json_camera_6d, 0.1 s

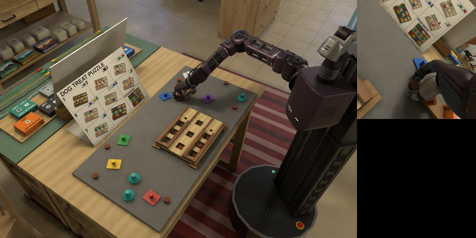R 9 -109 1595, 0 68 73, -94 -26 24, 27, tips 12 20 105, 20 59 106, 5 59 105, -8 34 55, -18 33 50. Base. Camera 1120, 0 -68 -73
{"arm": {"position": [0.009, -0.109, 1.595], "rotation": [-0.351, 0.686, -0.638, -0.936, -0.259, 0.237], "gripper": 0.027, "thumb": [0.012, 0.020, 0.105], "index": [0.020, 0.059, 0.106], "middle": [0.005, 0.059, 0.105], "ring": [-0.008, 0.034, 0.055], "little": [-0.018, 0.033, 0.050]}, "base": [0.000, 0.000, 0.000]}

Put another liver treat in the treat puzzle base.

{"arm": {"position": [0.009, -0.107, 1.596], "rotation": [-0.351, 0.685, -0.638, -0.936, -0.258, 0.237], "gripper": 0.005, "thumb": [0.012, 0.024, 0.105], "index": [0.020, 0.055, 0.105], "middle": [0.005, 0.054, 0.105], "ring": [-0.008, 0.034, 0.055], "little": [-0.018, 0.033, 0.049]}, "base": [0.000, 0.000, 0.000]}
